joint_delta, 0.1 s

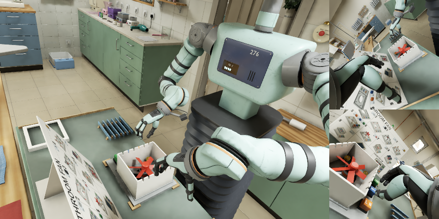R joints 6 29 -44 128 12 -103 93, 361 -145 987, 23 -2 -97, 96 -17 24, 22, tips 13 22 104, 18 56 105, 3 57 106. L joints 59 49 -51 81 125 -82 -27, 506 152 1105, 0 0 -100, -9 100 0, 81, tips 13 10 103, 18 -89 104, 3 -90 105. Torso joints 415. Base. Camera 797 367 1512, -62 -60 -51, -75 65 14

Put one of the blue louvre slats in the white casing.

R494597547485568591472501t500500499i500500500m500500500 L499499500499499501499500 T501
